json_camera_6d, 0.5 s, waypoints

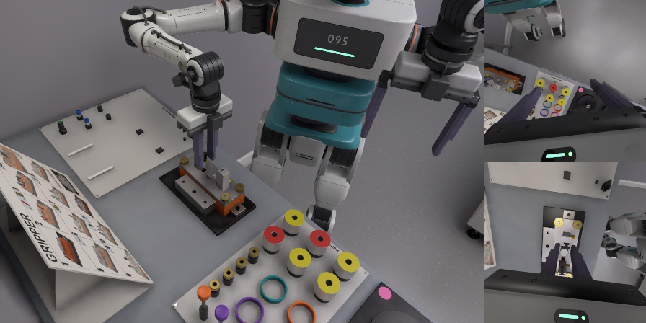R -96 -10 921, -8 71 70, 73 -44 52, 28. L 314 -45 701, -8 70 71, 95 26 -15, 128. Base. Camera 1613, 8 -70 -71
{"right": {"position": [-0.096, -0.010, 0.921], "rotation": [-0.676, -0.553, 0.487, 0.733, -0.437, 0.521], "gripper": 0.028}, "left": {"position": [0.314, -0.045, 0.701], "rotation": [0.291, -0.662, 0.691, 0.954, 0.259, -0.153], "gripper": 0.128}, "base": [0.000, 0.000, 0.000]}

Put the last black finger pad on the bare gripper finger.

{"right": {"position": [-0.093, -0.042, 0.889], "rotation": [-0.676, -0.553, 0.487, 0.733, -0.437, 0.521], "gripper": 0.028}, "left": {"position": [0.314, -0.045, 0.701], "rotation": [0.291, -0.662, 0.691, 0.954, 0.259, -0.153], "gripper": 0.128}, "base": [0.000, 0.000, 0.000]}
